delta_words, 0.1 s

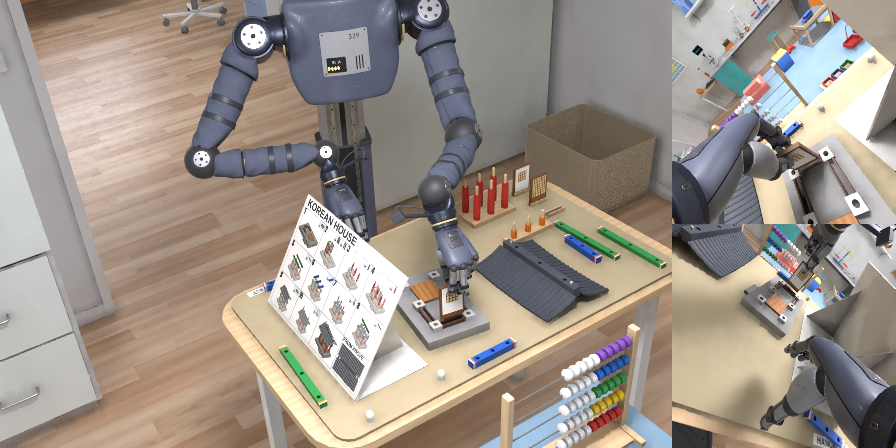R -56 1161 1726, 0 100 0, 44 0 -90, 96, tips 15 -12 123, 21 106 124, 4 106 125, -13 107 122, -28 104 102. L 161 1122 1424, 0 100 0, -37 0 93, 3, tips 15 -37 124, 24 -54 126, 5 -56 125, -10 -43 56, -22 -42 51. Base. Camera 1263, -5 55 84, 100 9 0

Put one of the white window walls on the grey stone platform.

R right 0t500500500m500500500r500500500 L down 4 away 1 tipaway 0 close 3t503484494i498510496m500507496r500501500l501501501 B500500500
